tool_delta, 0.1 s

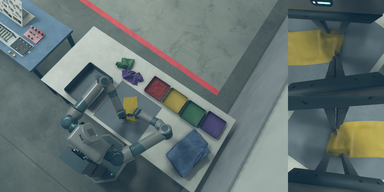R 40 2162 531, 0 100 1, 7 -1 100, 45. L -75 2158 523, 12 99 2, 14 0 -99, 3. Base. Camera 2976, 5 94 34, 100 -5 0

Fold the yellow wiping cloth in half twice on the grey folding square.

R501497500503500500501 L500500500500500500497 B500500500
